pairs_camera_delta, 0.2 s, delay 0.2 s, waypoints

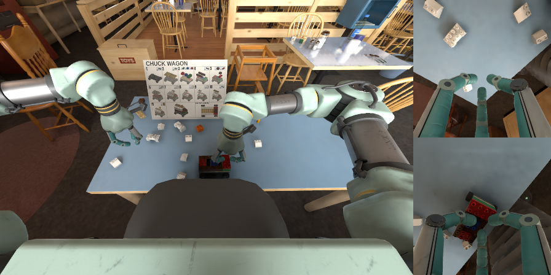R 77 77 530, 0 62 79, 2 79 -62, 24, tips 0 -20 132, 18 10 132, -17 10 133. L -284 11 527, 1 63 78, 94 26 -22, 21, tips 0 18 146, 16 -9 146, -16 -10 147. Base. Head 0 52. Camera 1284, 0 -62 -79

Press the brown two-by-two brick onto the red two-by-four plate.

R: position x=+97 y=-19 z=-20 rotation rx=+0.8 ry=-0.2 rz=-0.1 grip=+1 thumb thumb_x=+0 thumb_y=+0 thumb_z=+0 index index_x=+0 index_y=+0 index_z=+0 middle middle_x=+0 middle_y=+0 middle_z=-1 | L: position x=+1 y=+0 z=+0 rotation rx=+0.2 ry=+0.4 rz=+0.7 grip=+1 thumb thumb_x=+0 thumb_y=+0 thumb_z=+0 index index_x=+0 index_y=-1 index_z=+0 middle middle_x=-1 middle_y=-1 middle_z=+0 | base forward=+0 left=+0 turn_left=+0.0 | head pan=+0.1 tilt=+0.0
